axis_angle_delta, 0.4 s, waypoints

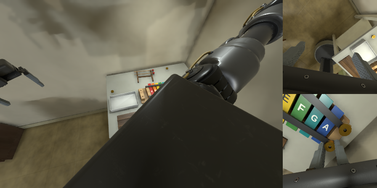R 68 -751 80, 0 0 -100, 28 -96 0, 22. L 590 101 373, 0 0 -100, 0 -100 0, 110. Base. Head -49 57. Camera 97 -53 689, 36 -41 -84, -75 -66 0

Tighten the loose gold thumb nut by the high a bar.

right position: -0.1 0.0 0.1; rotation: 0.00 0.00 -1.00 23.0; gripper: 1.5
left position: 0.0 0.1 0.0
base: 0.0 0.0 0.0
head: 0.1 0.0
